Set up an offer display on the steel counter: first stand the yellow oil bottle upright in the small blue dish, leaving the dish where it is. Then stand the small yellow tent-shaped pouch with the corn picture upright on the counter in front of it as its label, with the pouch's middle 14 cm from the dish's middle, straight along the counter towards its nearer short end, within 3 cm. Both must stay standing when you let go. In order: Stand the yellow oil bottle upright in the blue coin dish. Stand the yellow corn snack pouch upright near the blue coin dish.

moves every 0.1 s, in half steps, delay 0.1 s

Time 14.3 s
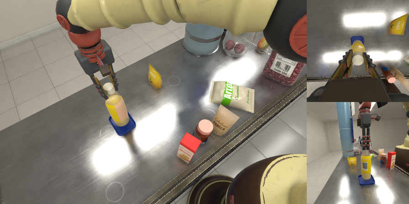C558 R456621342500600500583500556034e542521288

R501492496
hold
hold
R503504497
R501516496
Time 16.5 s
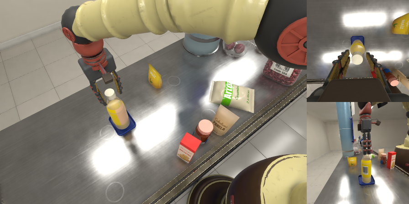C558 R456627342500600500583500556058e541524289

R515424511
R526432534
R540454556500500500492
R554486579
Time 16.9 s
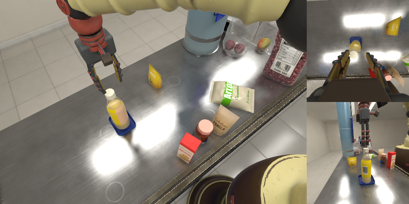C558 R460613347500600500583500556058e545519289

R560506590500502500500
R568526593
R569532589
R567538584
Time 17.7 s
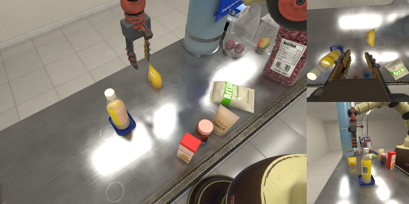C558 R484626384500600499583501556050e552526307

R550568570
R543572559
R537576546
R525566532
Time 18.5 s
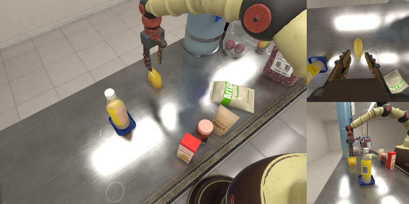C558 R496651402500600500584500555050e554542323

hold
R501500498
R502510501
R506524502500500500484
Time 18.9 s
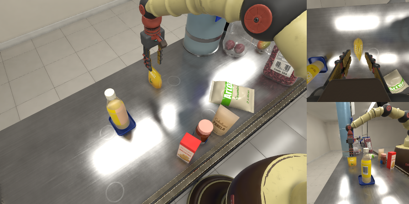C558 R496651402500600500584500555050e554542323

R508540503
R508548503
R504542499
R503528497
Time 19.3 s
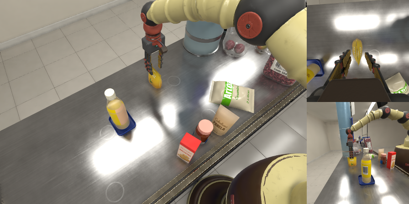C558 R497661403501600500584500555050e553547325

R501510496
hold
hold
R503496499500500500466
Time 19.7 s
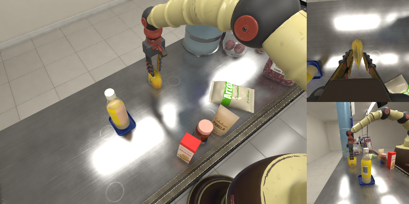C558 R497663403500600500584500555034e553549326

hold
hold
hold
hold
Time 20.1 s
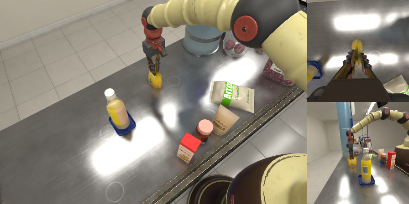C558 R497664404500600500584500555011e553549326

hold
R501494496
hold
hold
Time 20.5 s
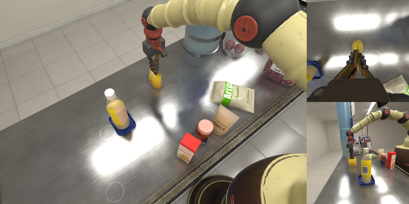C558 R497664403500600500584500555001e553549326

hold
R503494497
R503486497
R503474497
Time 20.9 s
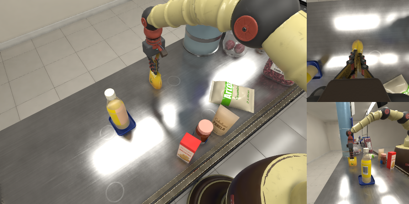C558 R497664403501600500584500555001e553549326

R501460498
R501452498
R501456498
R503468499
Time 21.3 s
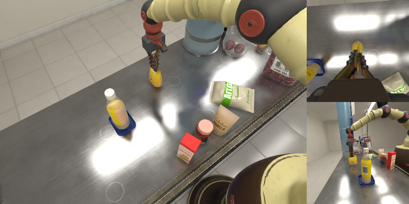C558 R497656403500600500584500555001e553545324

R504482499
hold
R503494499
hold
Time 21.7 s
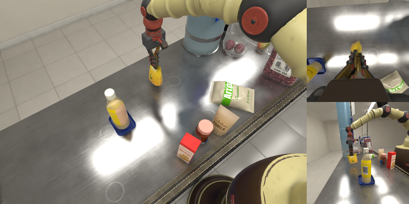C558 R497654404501600500584500555001e554544324

R501494496
hold
hold
hold
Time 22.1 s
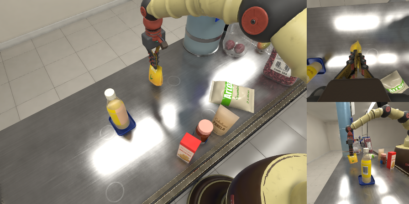C558 R497654404501600500584500555001e554544324

hold
hold
hold
hold
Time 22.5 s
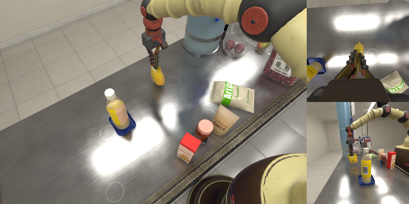C558 R497654404501600500584500555001e554544324

hold
hold
hold
hold
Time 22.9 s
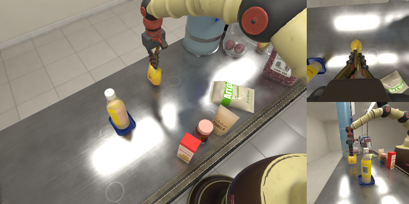C558 R497654404500600500583500555001e554544324

hold
hold
hold
hold
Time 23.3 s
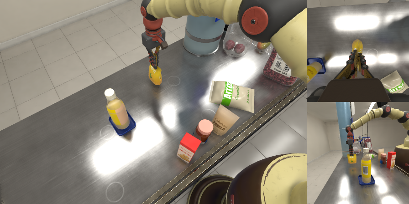C558 R497654404500600500584500555001e554544324

hold
hold
hold
hold
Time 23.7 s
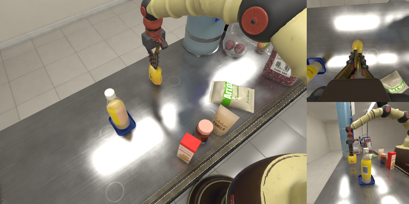C558 R497654404500600500583500555001e554544324

hold
hold
hold
hold
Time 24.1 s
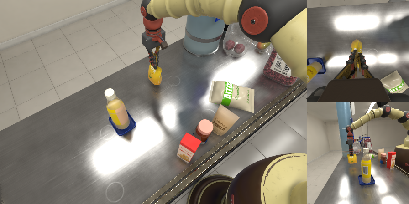C558 R497654404500600500584500555001e554544324

hold
hold
hold
hold
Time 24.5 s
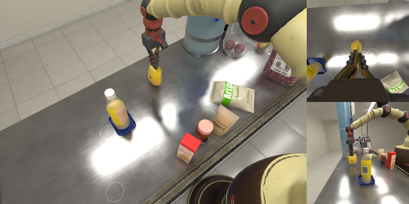C558 R497654404501600500583500555001e554544324

R502494494
R504492482
R506490464
R511484442
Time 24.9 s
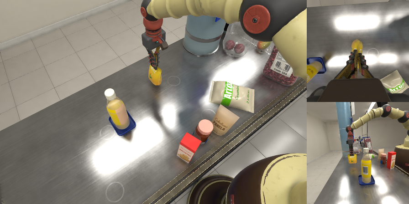C558 R497653402500600500584500555001e554543323

R516480421
R518474403
R520472391
R519474388
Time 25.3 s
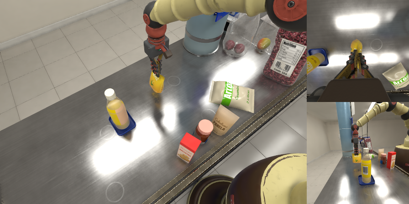C558 R500650385500600501583499555001e557531314

R519478393
R515482393
R512482394
R509482391
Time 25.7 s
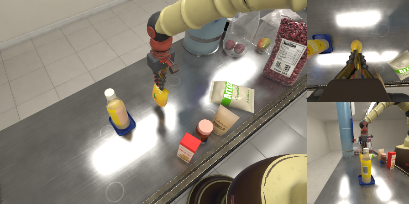C558 R504646363500600501583499555001e562518300

R505484390
R498488386498498499500
R490488385
R478488385
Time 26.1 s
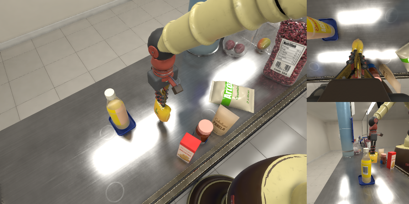C558 R504644340500600501583499556001e565510287

R467488392
R453492400
R441496411
R422500425
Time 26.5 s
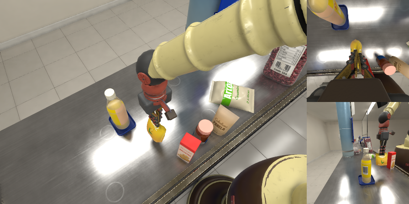C558 R496643319501600501583499556001e565507276

R405502443
R396506463
R393510479499498502500
R393512498
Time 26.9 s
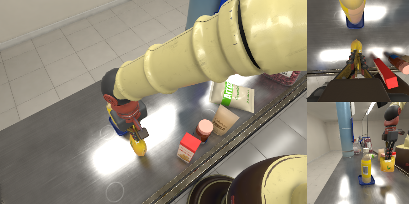C558 R477644308502600500583498556001e554511272

R394514513
R395518524
R396522528
R396526533
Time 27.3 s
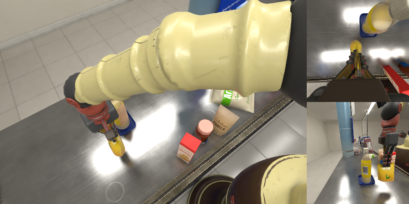C558 R455649310502600500583498556001e539522275

R399530538
R412534542
R427536541
R448534535
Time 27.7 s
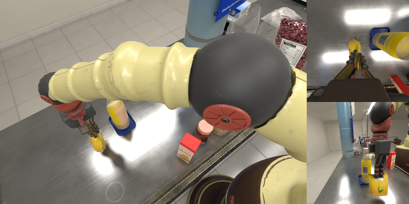C558 R435656318502600500583499556001e524539281

R466530526
R482524515
R494518506
R501510503
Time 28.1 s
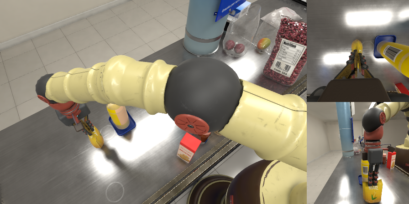C558 R428662322501600500583499556001e518551284

hold
hold
hold
hold
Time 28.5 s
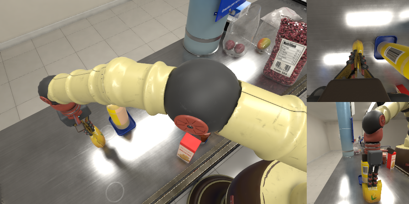C558 R428664323500600500583499556001e518552285

hold
hold
hold
hold
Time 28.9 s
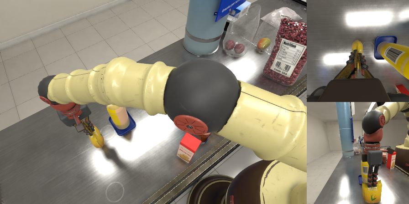C558 R428664323500600500583499556001e517552285

R503496499
hold
hold
R503494499
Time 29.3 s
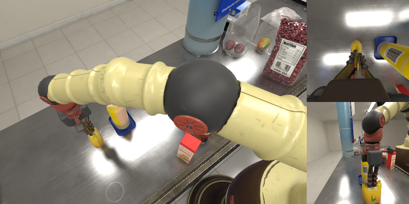C558 R428664323501600500583499556001e517552285

R503494499499498502500
hold
hold
hold
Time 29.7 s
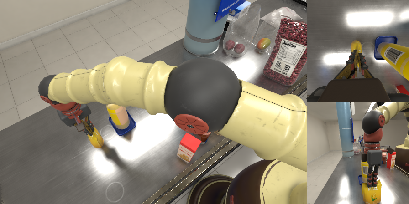C558 R428664323500600500582500557001e518552285

hold
R503496499
hold
hold
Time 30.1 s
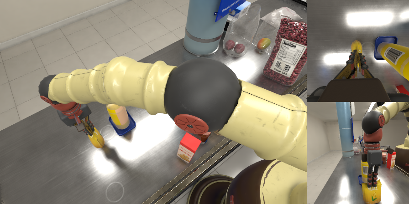C558 R428664323500600500582500557001e518552285

hold
hold
hold
hold
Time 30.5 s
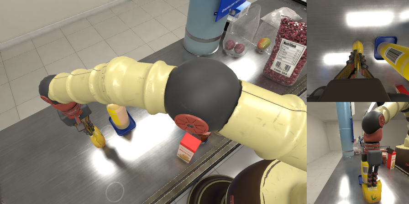C558 R428664323500600500582500557001e518552285

hold
hold
hold
hold
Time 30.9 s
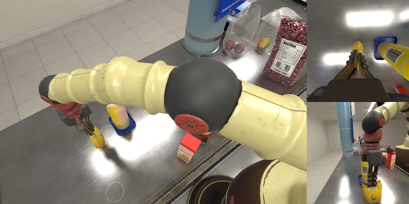C558 R428664323500600500582500557001e518552285

hold
R503496499500500500534
hold
hold
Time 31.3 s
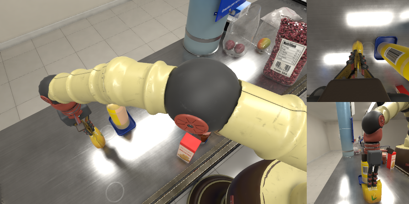C558 R428664323500600500582500557001e518552285

hold
hold
hold
hold
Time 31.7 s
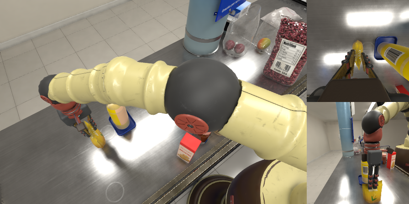C558 R428664323500600500582500557026e518552285

hold
R503496499500500500521
R503482497
R501462496
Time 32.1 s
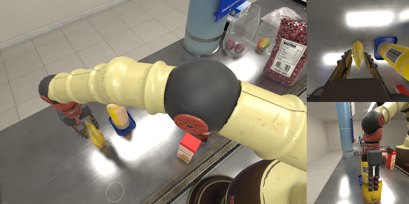C558 R428664323500600500582500557040e518552285

R501430496
R501404496
R491392489
R478398478
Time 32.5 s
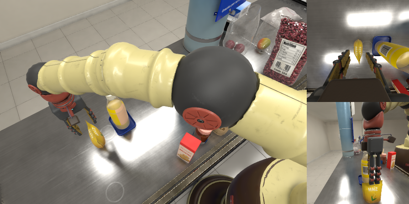C558 R427649322500600500582500557060e520546284

R470420475
R473446478
R484472486
hold
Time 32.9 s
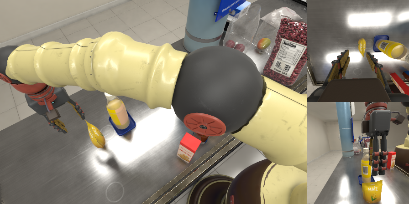C558 R422634318500600500582500557061e519543281

hold
hold
hold
hold
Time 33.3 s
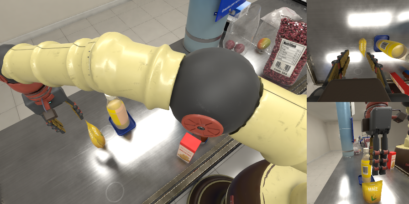C558 R421634318500600500582500557061e519544281

hold
hold
hold
hold
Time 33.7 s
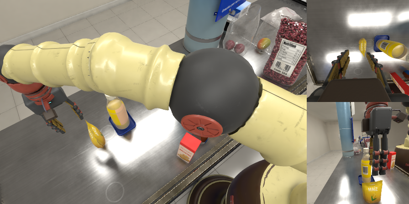C558 R421634318500600500582500557061e519544281

hold
hold
hold
hold
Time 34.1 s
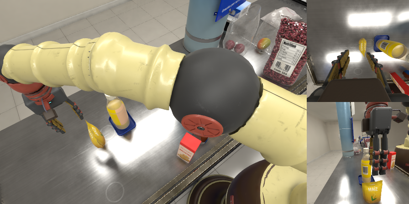C558 R421634318500600500582500557061e519544281

done
